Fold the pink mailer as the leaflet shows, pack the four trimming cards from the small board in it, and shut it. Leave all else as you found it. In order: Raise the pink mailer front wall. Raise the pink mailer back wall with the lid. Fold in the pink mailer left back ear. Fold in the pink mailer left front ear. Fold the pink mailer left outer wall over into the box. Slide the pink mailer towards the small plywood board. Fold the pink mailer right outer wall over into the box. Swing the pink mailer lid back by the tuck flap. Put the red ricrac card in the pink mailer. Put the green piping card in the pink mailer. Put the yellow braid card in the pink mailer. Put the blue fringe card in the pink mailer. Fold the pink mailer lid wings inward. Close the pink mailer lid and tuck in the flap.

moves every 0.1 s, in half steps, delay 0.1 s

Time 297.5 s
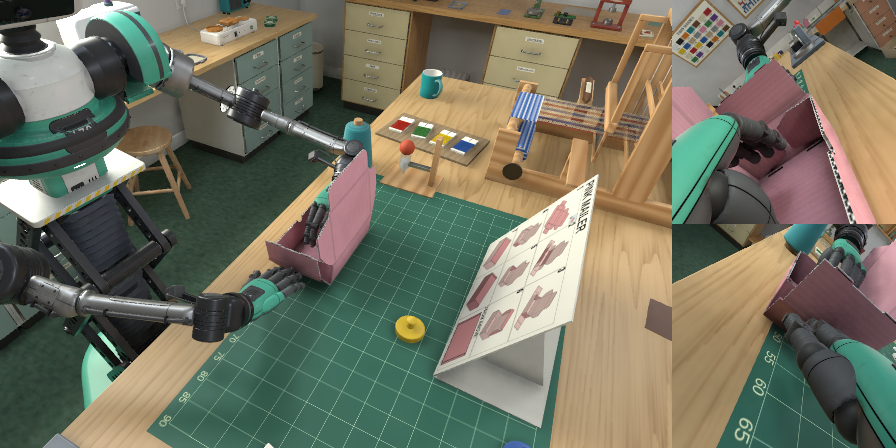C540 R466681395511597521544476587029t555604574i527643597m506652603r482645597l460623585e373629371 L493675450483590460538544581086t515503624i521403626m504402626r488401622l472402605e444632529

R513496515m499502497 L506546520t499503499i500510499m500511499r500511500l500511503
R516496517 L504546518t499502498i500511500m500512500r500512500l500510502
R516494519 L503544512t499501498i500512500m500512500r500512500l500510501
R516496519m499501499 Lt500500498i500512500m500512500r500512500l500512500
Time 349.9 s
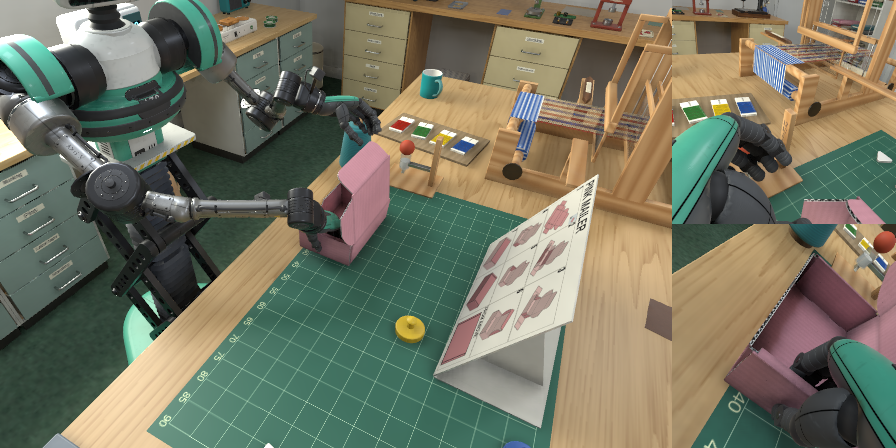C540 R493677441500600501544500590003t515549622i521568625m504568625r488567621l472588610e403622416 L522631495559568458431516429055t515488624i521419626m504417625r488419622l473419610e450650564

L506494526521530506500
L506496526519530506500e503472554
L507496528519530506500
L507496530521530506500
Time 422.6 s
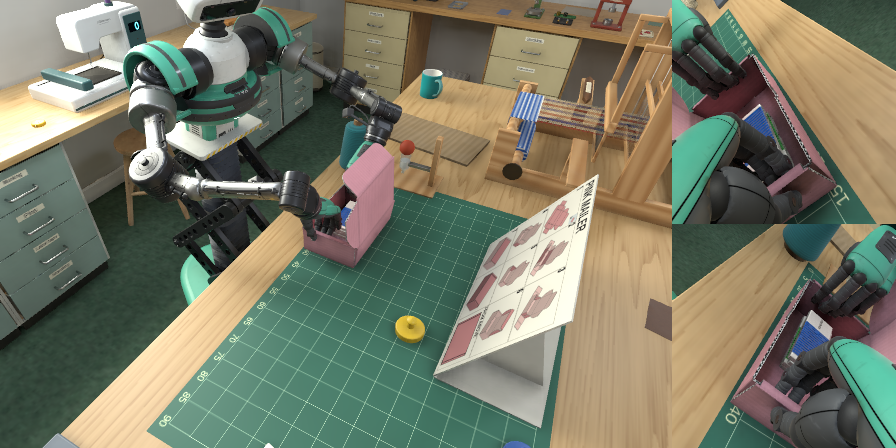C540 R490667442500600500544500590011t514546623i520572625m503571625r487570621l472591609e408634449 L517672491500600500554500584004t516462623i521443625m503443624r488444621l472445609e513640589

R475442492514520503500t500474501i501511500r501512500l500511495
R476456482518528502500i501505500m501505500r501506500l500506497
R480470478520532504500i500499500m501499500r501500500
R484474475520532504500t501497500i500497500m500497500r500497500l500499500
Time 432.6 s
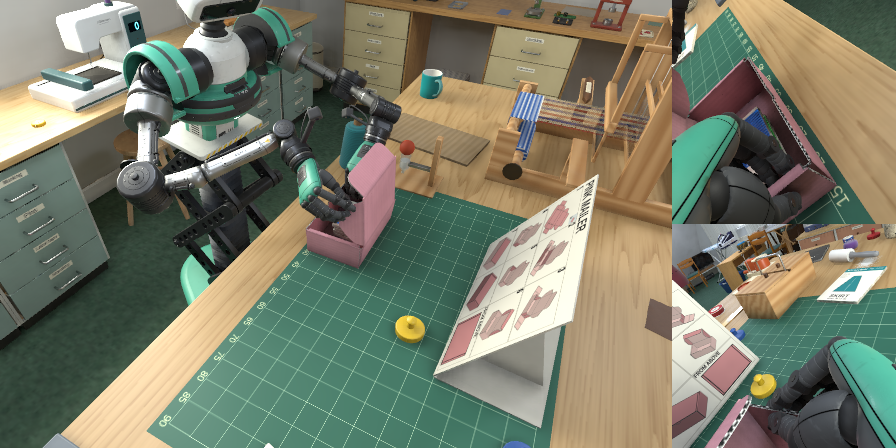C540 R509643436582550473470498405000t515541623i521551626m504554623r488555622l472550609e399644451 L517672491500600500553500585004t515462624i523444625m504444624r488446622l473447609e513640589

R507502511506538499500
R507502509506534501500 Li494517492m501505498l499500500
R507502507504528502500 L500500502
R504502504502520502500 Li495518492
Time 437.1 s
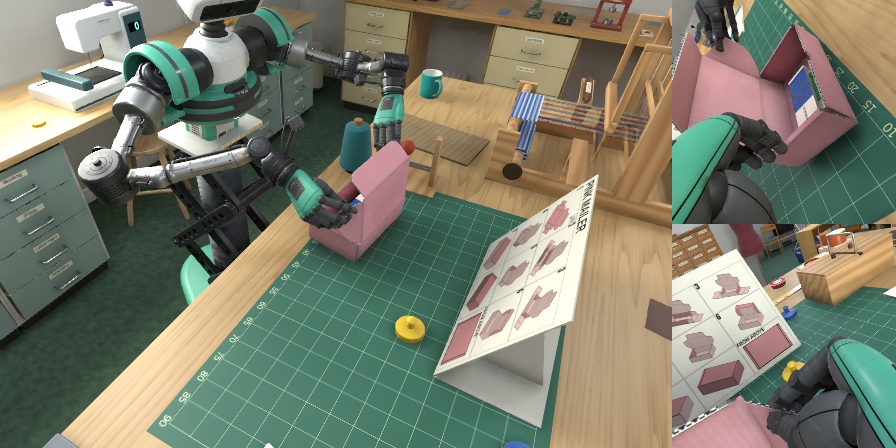C540 R509642433585552508513495401000t516541623i522552626m504553623r488553620l472550609e382635447 L541649509530594485545500589078t515500624i521407625m504407625r488407622l472405607e519633612

L517500486
hold
Rt504537479
hold
hold
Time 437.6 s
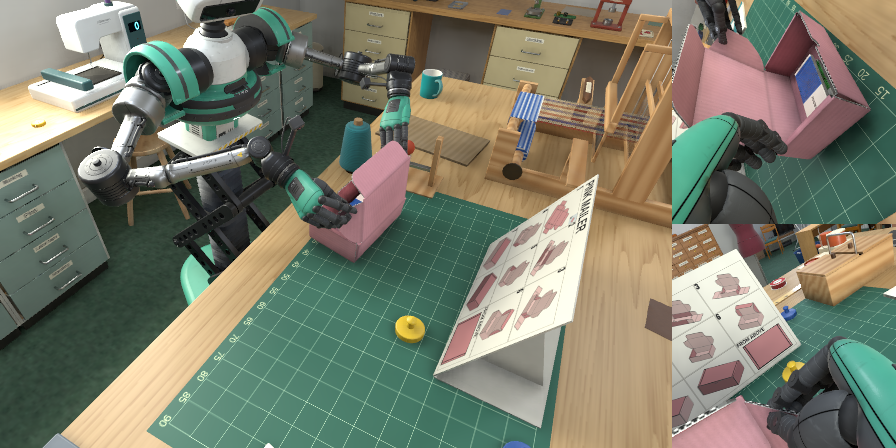C540 R509642433585552508513495401000t516541623i521552626m504553623r488553620l472550609e382635447 L544649507532593484545500589078t515500624i521407625m504407625r488406622l472405607e519633609

R500502502498500500500 L506500503500502500500
R498502504496500500500 L514500505500504500500
R499502506494500499500 L523500506500508500500
R497500508492500497500 L526500504500512500500
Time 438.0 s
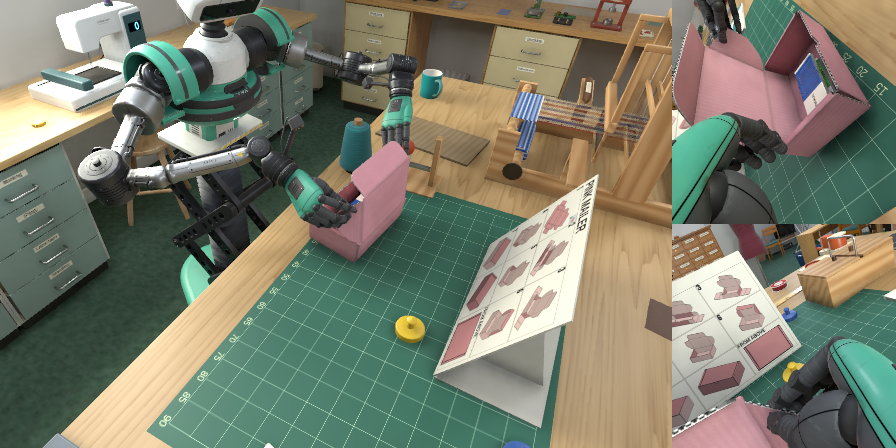C540 R509642433585552507513493401000t515541624i521552626m504553623r488553620l472550609e382635447 L545650507532593483547500588078t515500624i521407625m504407625r488406622l472405607e519633609

R495500511490500497500 L530500501500514500500
R495500512488500497500 L532500497500514500500
R495500512488500497500 L530500493500512500500
R497500512490500497500 L523500488500512500500
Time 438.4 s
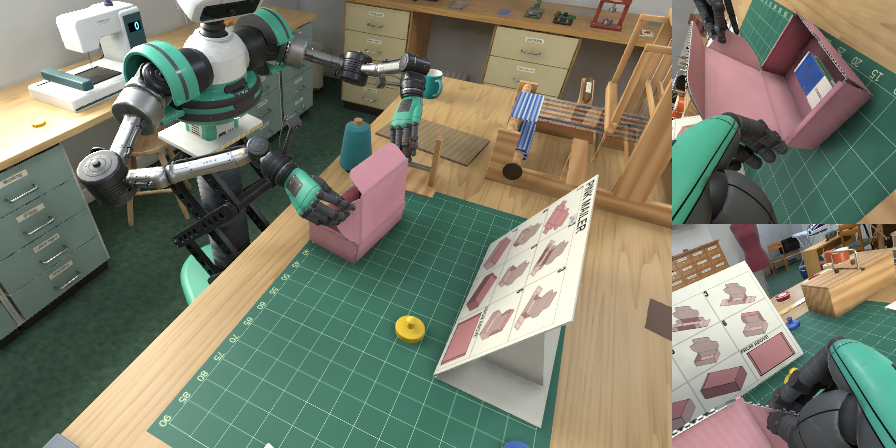C540 R508642435586551503512485402000t515541624i521552626m504553623r488553620l472550609e381636448 L551650507530593480555500583078t515500624i521407625m504407625r488406622l472405607e519632606

R497498510492500497500 L515500489500510500500
L509498489
R498498504 L503498494500502498500
R498498502498500500500i496469482r501495498
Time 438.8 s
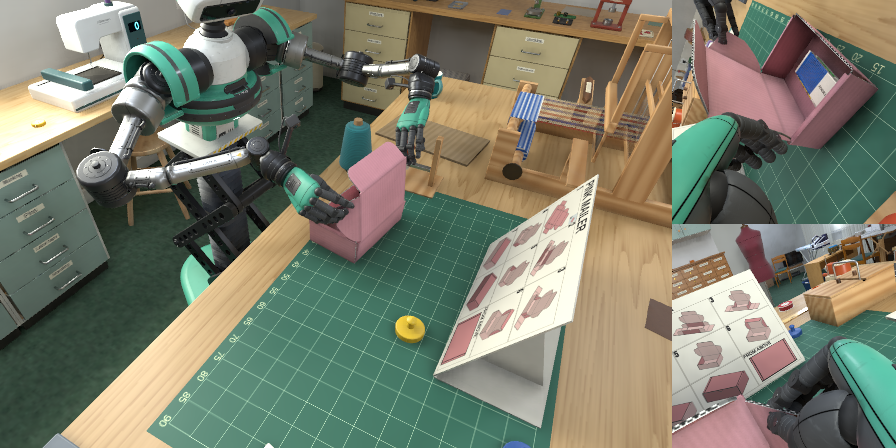C540 R508642437587550501512480403000t515541623i521552626m504553623r488552620l472550609e380637448 L554650505528593478560500580078t515500624i521407625m504407625r488406622l472405607e519630601

L500500500
hold
R500500500
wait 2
L496500498
L493500495
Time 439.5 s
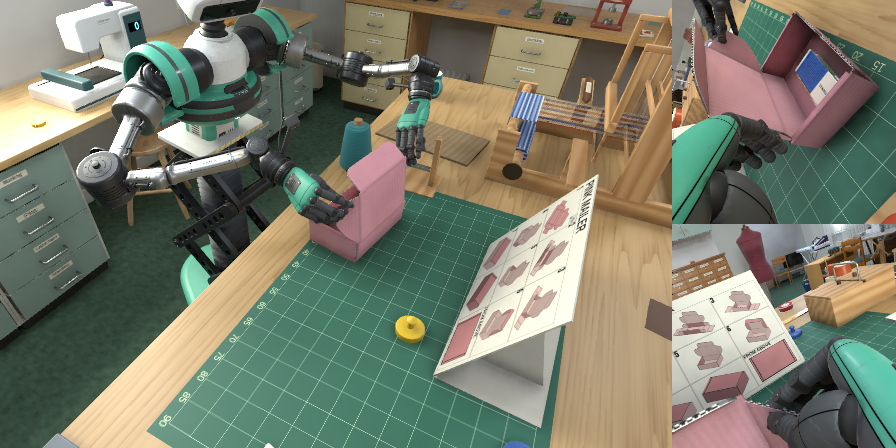C540 R508642437587550500512480403000t515541624i521552626m504553623r488552621l472550609e380637448 L554650505529593479560500580078t515500624i521407625m504407625r488406622l472405607e519630601

L493500491
R500500500500502500500 L493498491
R500500502502508500500 L491500493
R501500506502516500500 L490500497
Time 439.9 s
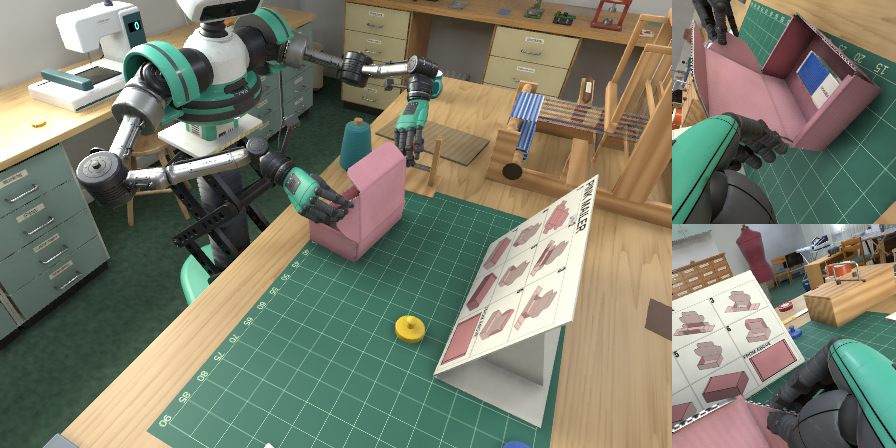C540 R508642437587550500512480403000t515541624i521552626m504553623r488552621l472550609e380637448 L553650503529593479560500580078t515500624i521407625m504407625r488406622l472405607e519630600

R501498510502522500500 L486502499500498502500
R501498512502526500500 L484500499
R501498512502528498500 L478500500500494500500
R501498512502530498500e549524512 L474500500500492500500m500499500
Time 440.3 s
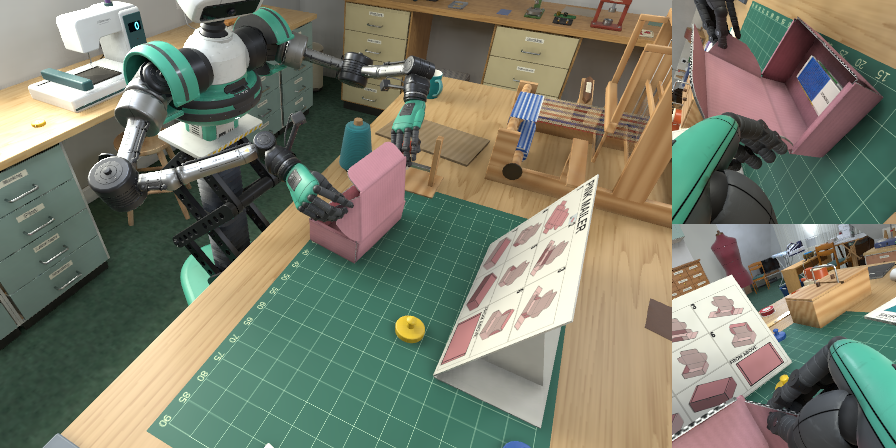C540 R508642438586550489498482402000t515541624i521552626m504553623r488552621l472550609e385641449 L551650502528593479559500581078t515500624i521407625m504407625r488406622l472405607e519631600

R501500512502530498500 L470500501500492500500
R501500512502528498500 L468500501500492500500
R501502510502528500500 L464500501500488500500
R503498510502526500500 L462500501500486500500
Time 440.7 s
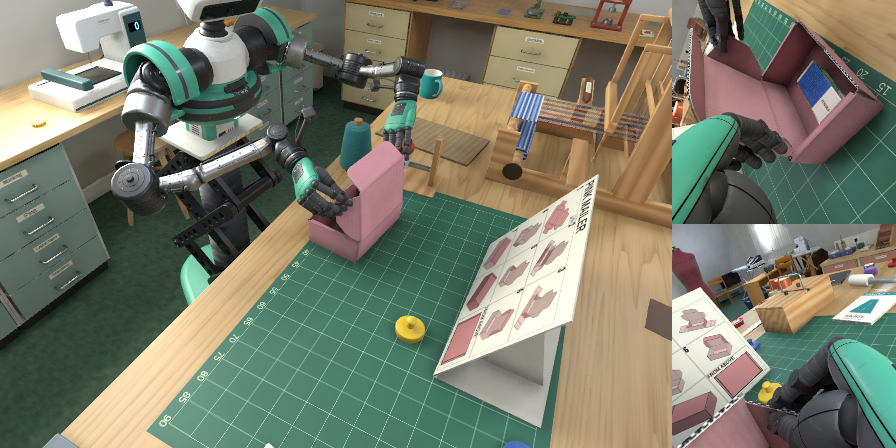C540 R508642439583548473479483404000t515541624i521552626m504553623r488552621l472550609e395646452 L545650503530593480554500584078t515500624i521407625m504407625r488406622l472405607e518632603

R503498510502526498500 L462500498498486500500
R503500510502524498500 L464500497498486500500
R503500508502524500500e545506514 L465500495500486500500
R505498508502522500500 L467500495500488500500
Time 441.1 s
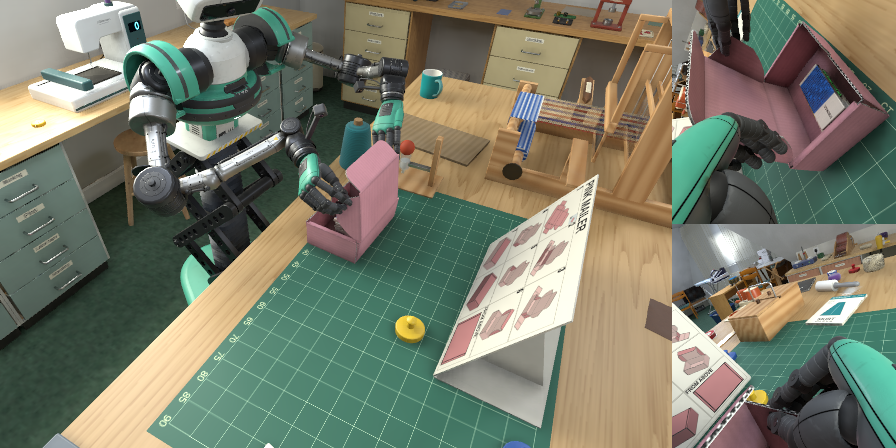C540 R508642441578548459462485409000t515541624i521552626m504553623r488552621l472550609e404649455 L538650503532593483546501589078t515500624i521407625m504407625r488406622l472405607e518634607

R505498506502522500500 L471500495500488500500
R505498506502518500500 L475500494500490500500e500496502
R503500506502514500500t504536479i496468481 L482500496500492500500m500498499
R500498504502510498500 L488498497
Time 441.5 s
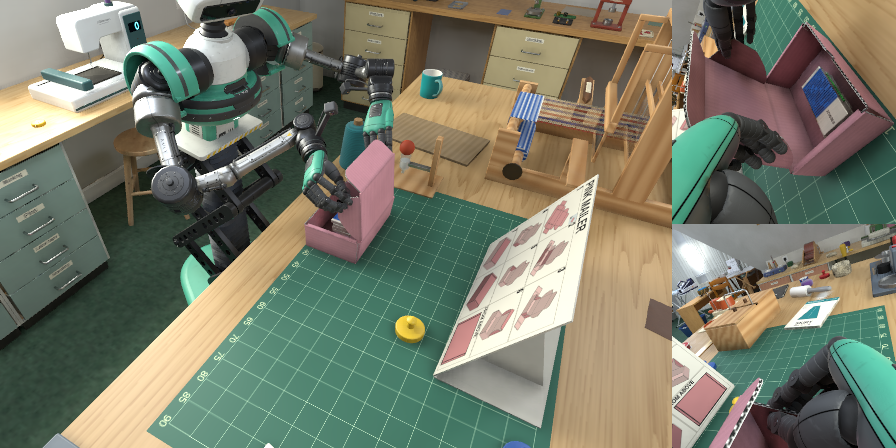C540 R508642441571548449449486415000t515541624i521552626m504553623r488552621l472550609e413650458 L532651502533593486538501593078t515500624i521407625m504407625r488406622l472405607e518635607

L494500499500498500500
R500498500500502500500
hold
hold
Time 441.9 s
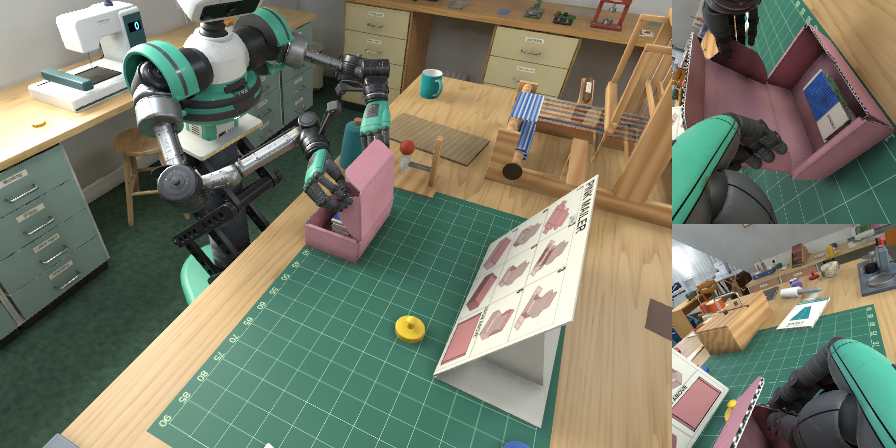C540 R508642442569548447445487417000t515541623i521551626m504553623r488553621l472550609e415650459 L531651501533593486536501593078t515500624i521407625m504406625r488406622l472405607e518634607

R498500502 Lm501499500
R494502505498502496500 L496502502500500496500
R491504507495502490500 L494504503497500490500m501499501
R489506507495502488500 L490508505495500488500
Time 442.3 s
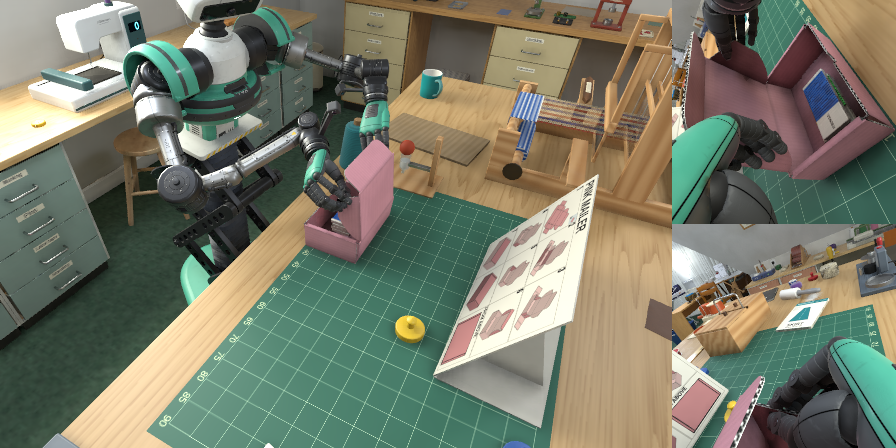C540 R508643442570547446444487418000t515541623i521552626m504553623r488552621l472550609e415650459 L530651502535593486536501593078t515500624i521407625m504406625r488406622l472405607e518635607

R488506505495502488500 L490508505493500489500
R490506505495500488500 L490508505495500488500
R491506507493500489500e485522507 L492508505495500486500
R489508507493500487500 L492510505495500488500m499500500
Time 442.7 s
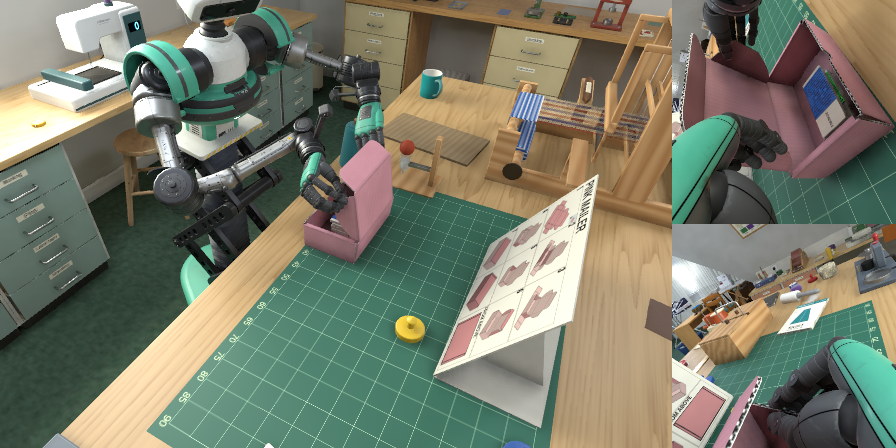C540 R506643443573539444443489419000t515541623i521552626m504553623r488552621l472550609e412652459 L529652502542589482536502593078t515500624i521407625m505406626r488406622l472405607e517636611

R489508507495500486500e485528513 L490510505495502488500
R491508507495500486500 L492506505495500488500
R491508507495502488500e486526517 L492508503493500489500m500499499
R490508505493502489500 L492508503493500489500
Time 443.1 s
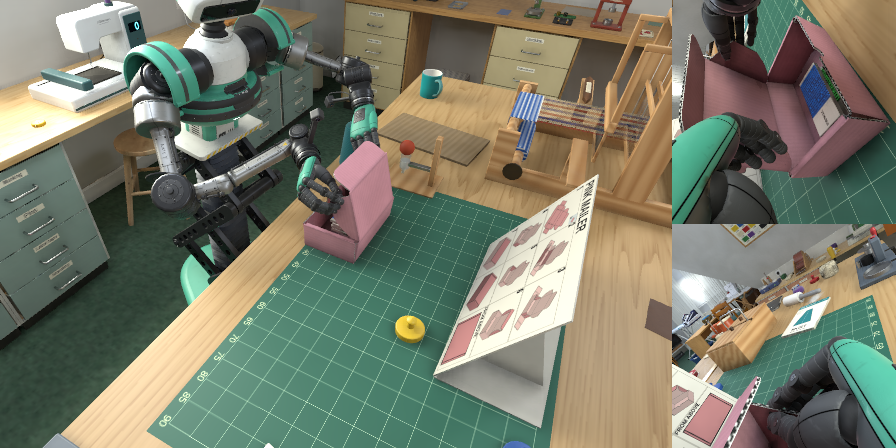C540 R504645444576530442442491419000t515541623i521552626m504553623r488552621l472550609e409657461 L528654503549584478536503593078t515500624i521407625m504407626r488406622l472405607e517638614

R490510505495500488500e484524518 L492510503495500486500
R490510505495500488500 L494510505495500486500
R490510505497500488500e485520513 L492510503495500488500m500498500
R492510505497500490500 L494510503495500488500
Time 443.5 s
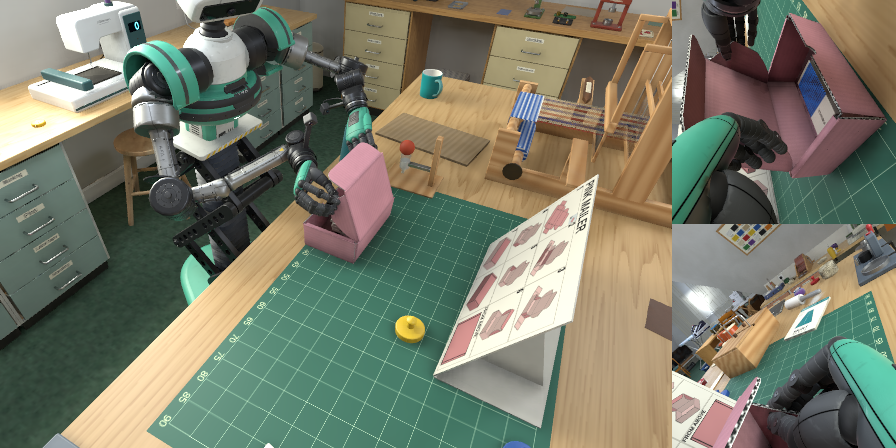C540 R502646445578522441441492420000t515541623i521551626m504553623r488552621l472550609e405661464 L527656504557578475536504593078t515500624i521407625m504407625r488406622l472405607e516640617

R490510505497500490500e487516511 L492510503495500488500
R490510505497500492500 L494510505495500488500
R490510505499500492500 L494510503493500489500m499498500
R490510505499500492500e487514511 L494512503493500489500
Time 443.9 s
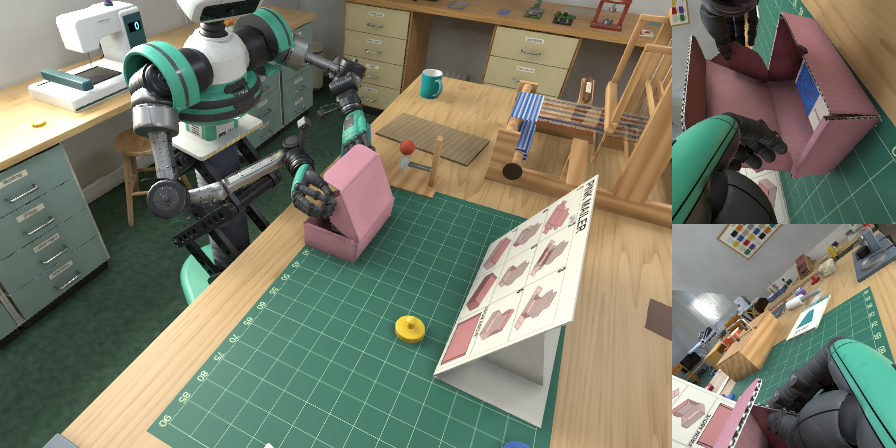C540 R500648446579516441441494420000t515541623i521551626m504553623r488553621l472550609e403664466 L526658504563573472537505593078t515500624i521407625m504407625r488406622l472405607e515642620

R490512505497500490500 L494512503495500488500
R490512505497500492500e485514513 L496512504495500488500
R492512503497498492500 L496510502495500486500
R492512503497498492500e481512510 L496510502495500486500
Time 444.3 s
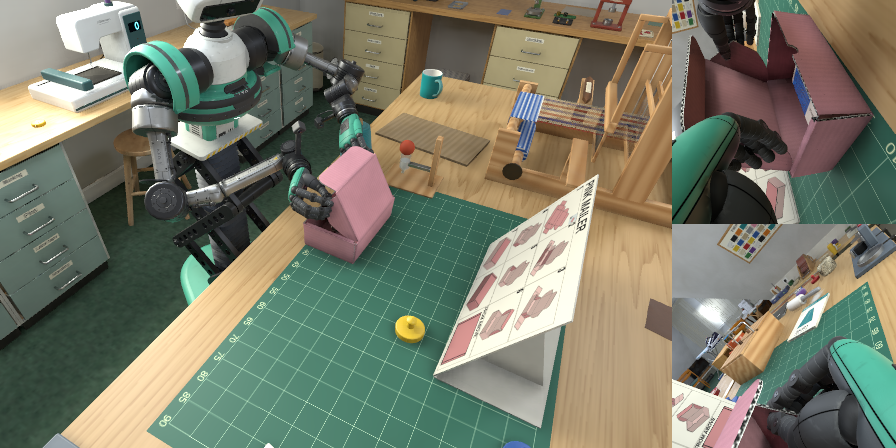C540 R499649447580510441441496420000t515541624i521551626m504553623r488553621l472550609e400667468 L525660505568566469537506593078t515500624i521407625m504406625r488406622l472405607e513645623

R492514501495496492500 L496510502495502488500m500499500
R492514501495496494500e477512508 L496512504495502488500
R490516501495496494500 L496512504495500488500
R492516501497496494500e477512510 L496512502495500488500
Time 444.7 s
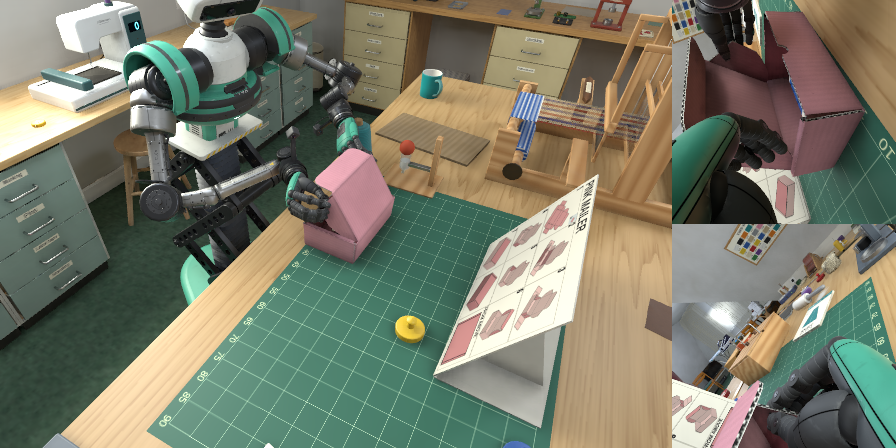C540 R497651447582503443443496418000t515540624i521551626m504553623r488553621l472550609e396668470 L524662506573559466538506592078t515500624i521407625m504406625r488406622l472405607e511647625

R494512501498496496500 L498506500m501499500
L498504500498500496500
Rt503536480i496468481 L500500500
hold
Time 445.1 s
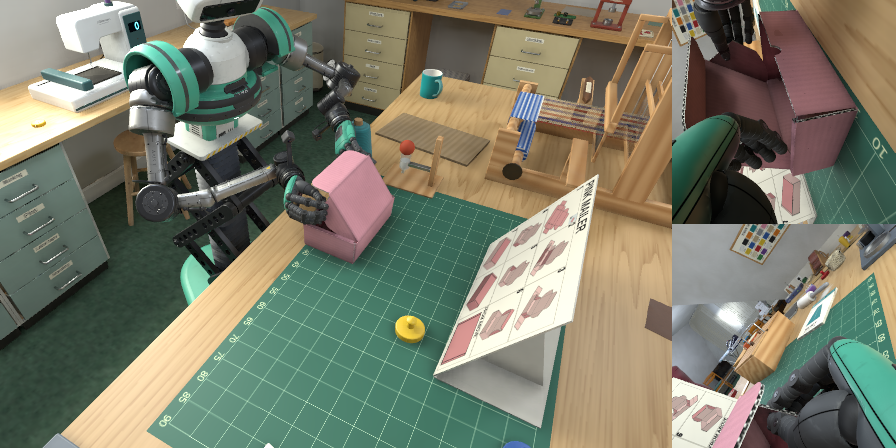C540 R496652448583500444444496417000t515540624i521551626m504553623r488553621l472550609e393670471 L524663506576554464539506592078t515500624i521407625m504407625r488406622l472405607e510649627

hold
Lm499499500
hold
R498508498500500502500e495506509
R496512500500498500500 L502500500500502498500
R496514500498498500500e485512515 L502502502
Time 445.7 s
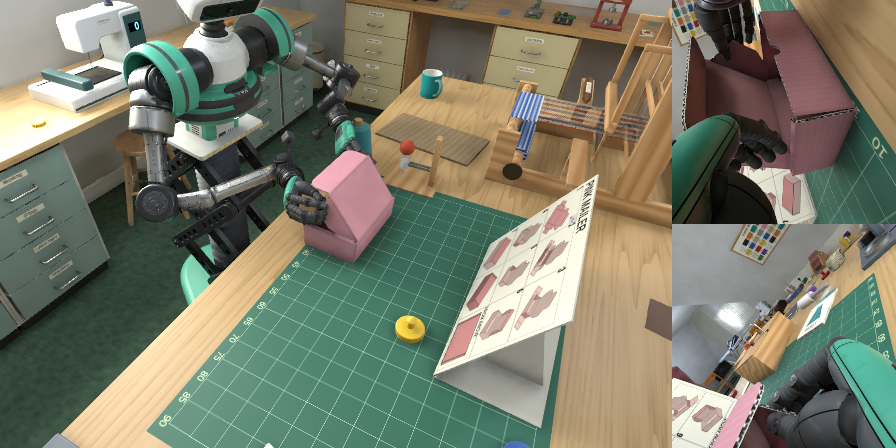C540 R496652448583499444444496417000t515540624i521551626m504553623r488553621l472550609e393670471 L524663506576554464539506592078t515500624i521407625m504407625r488406622l472405607e510649627

R496514500 L502502502500500498500
hold
hold
hold
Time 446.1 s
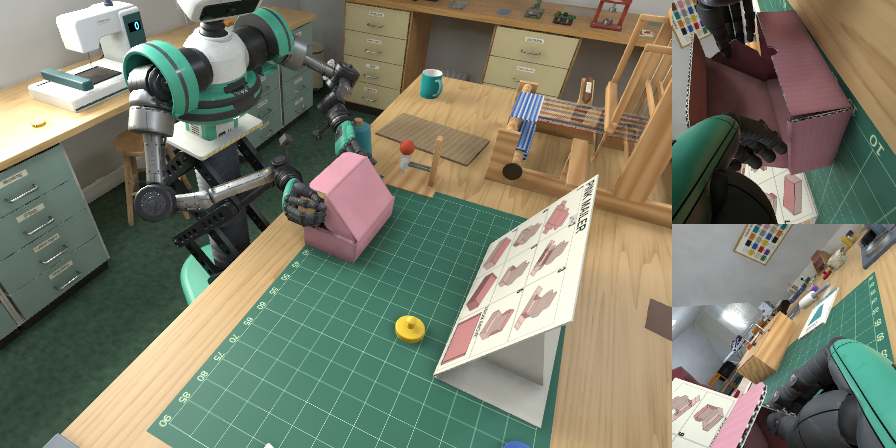C540 R495653448584498445445496416000t515540624i521551626m504553623r488553621l472550609e391672473 L524663506577553464539506592078t515500624i521407625m504407625r488406622l472405607e509649628

L503488506t500494500i500504500m499504500r500504500l500512502
L505474512i500505500m500505500
L507456513t500494500i500505500m500505500r500504500l500510502
L507448511500500502500t500494500i500505500m500505500r500504500l500507501
L508442503505498512500t500495500i500505500m500505500r500504500l500506500
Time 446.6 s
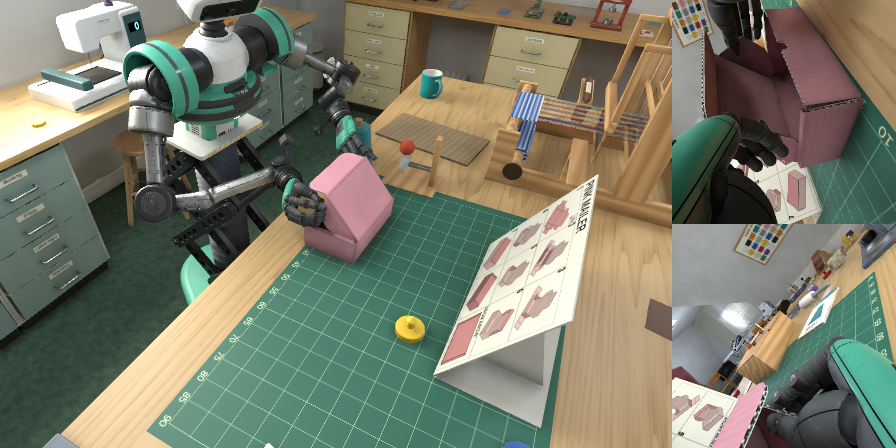C540 R495654448584498445445496416000t515540624i521551626m504553623r488553621l472550609e391672473 L525659508577553464539506592068t515494624i521411625m504412625r488410622l472417609e510646629

L512444495508498521500t500495500i500505500m500505500r500504500
L509452487511498529500t500495500i500505500m500505500r500505500l500504500
L509462485511498531500t500495500i500505500m500505500r500505500l500506500
L507468485511496531500t500496500i500505500m500505500r500505500
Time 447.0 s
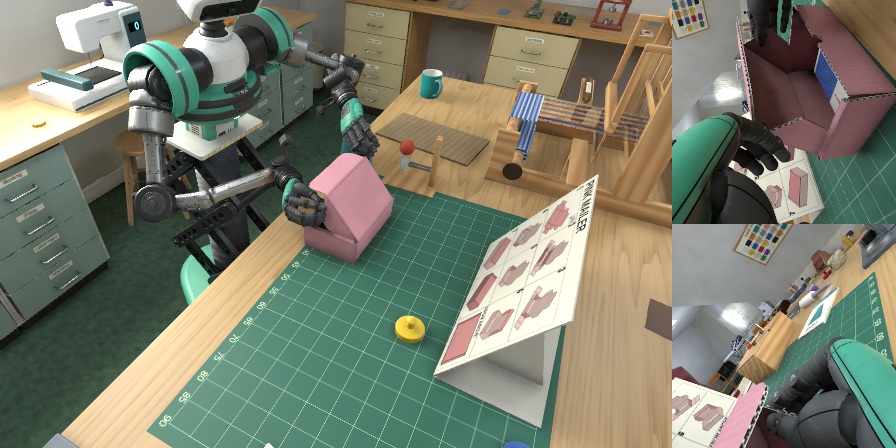C540 R495654448584498445445496416000t515540624i521551626m504553623r488553621l472550609e391672473 L527648508570564467537506593056t515488624i521418625m504418625r488415622l472423609e514640625

L507470485511496531500t500496500i500505500m500505500r500505500l500505500e516470460
L505472484511496533500t500496500i500505500m500505500r500505500l500505500
L502472482511498531500t500496500i500505500m500505500r500505500l500505500
L498472478511498531500t500496500i500505500m500505500r500505500l500505500
